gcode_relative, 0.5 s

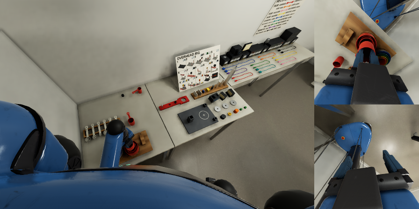R 123 -215 144, 0 0 -100, 0 -100 0, 94. L 257 217 145, -4 -8 -100, -89 45 0, 21. Base. Head 12 58. Camera 98 14 898, 52 11 -85, 21 -98 0

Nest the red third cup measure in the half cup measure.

T2 G91 G1 X0.1 Y-1.1 Z-29.7 A0.5 B-0.6 C-1.9 S30.1
